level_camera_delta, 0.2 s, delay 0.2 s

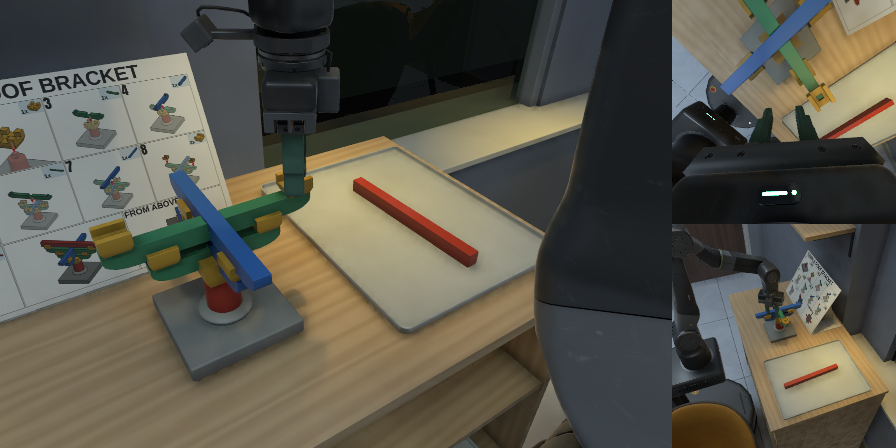R -39 265 470, -1 100 0, -1 0 100, 32. Base. Camera 488, 1 57 82, 100 -2 0

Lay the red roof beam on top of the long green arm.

R576527560500536499500 B500500500
